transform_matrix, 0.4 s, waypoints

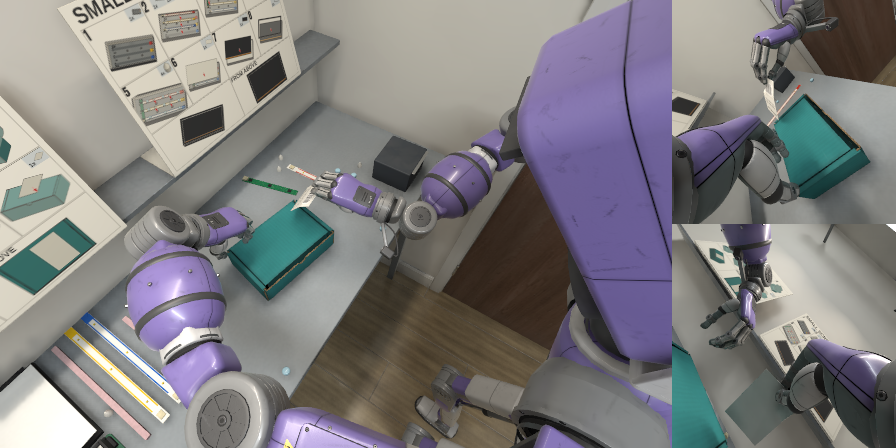R 569 -92 1031, 87 -2 -49, 45 43 78, 0, tips 16 44 123, 17 54 125, 4 51 125, -11 46 120. L 643 103 984, 20 -2 -98, 7 100 0, 39, tips 15 -20 125, 21 -74 125, 4 -74 126, -12 -75 121. Base. Camera 246 264 1620, 34 -44 -83, -79 -62 0
right matrix: -0.194 0.445 0.874 0.569 0.902 0.431 -0.020 -0.092 -0.385 0.785 -0.485 1.031; gripper: 0.000; thumb: 0.016 0.044 0.123; index: 0.017 0.054 0.125; middle: 0.004 0.051 0.125; ring: -0.011 0.046 0.120
left matrix: -0.976 0.069 0.205 0.643 0.067 0.998 -0.018 0.103 -0.206 -0.004 -0.979 0.984; gripper: 0.039; thumb: 0.015 -0.020 0.125; index: 0.021 -0.074 0.125; middle: 0.004 -0.074 0.126; ring: -0.012 -0.075 0.121
base: 0.000 0.000 0.000

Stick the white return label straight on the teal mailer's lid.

right matrix: -0.205 0.439 0.875 0.593 0.881 0.472 -0.030 -0.003 -0.426 0.764 -0.484 1.018; thumb: 0.009 0.062 0.114; index: 0.019 0.034 0.116; middle: 0.005 0.044 0.122; ring: -0.011 0.047 0.120
left matrix: -0.976 0.069 0.205 0.643 0.067 0.998 -0.018 0.104 -0.205 -0.004 -0.979 0.984
